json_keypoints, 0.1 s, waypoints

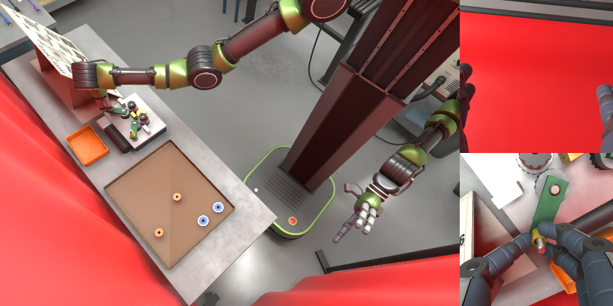R 522 -681 945, 3 5 -100, 51 86 6, 3, tips 0 -11 145, 12 10 146, -12 7 147. L 360 214 1069, 100 0 7, 7 0 -100, 126, tips 0 75 145, 12 -74 147, -12 -74 147. Base. Camera 721 22 1857, -36 -24 -90, -67 74 7
{"right": {"points": [517.8, -686.3, 1065.2, 515.8, -690.5, 944.8, 527.4, -671.1, 946.0], "thumb": [0.0, -11.3, 145.3], "index": [11.5, 10.0, 146.3], "middle": [-11.5, 6.8, 146.7]}, "left": {"points": [240.0, 213.7, 1060.1, 364.9, 213.9, 995.7, 354.5, 213.9, 1141.5], "thumb": [0.0, 75.2, 145.4], "index": [11.5, -74.0, 146.6], "middle": [-11.5, -74.0, 146.6]}, "base": [0.0, 0.0, 0.000]}

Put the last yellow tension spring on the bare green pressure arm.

{"right": {"points": [518.9, -686.5, 1065.1, 516.6, -689.4, 944.8, 526.7, -672.2, 945.8], "thumb": [0.0, -10.3, 145.3], "index": [11.5, 9.0, 146.3], "middle": [-11.5, 5.7, 146.3]}, "left": {"points": [239.9, 213.6, 1061.0, 364.3, 213.6, 995.8, 355.0, 213.6, 1141.6], "index": [11.5, -74.1, 146.5], "middle": [-11.5, -74.1, 146.5]}}
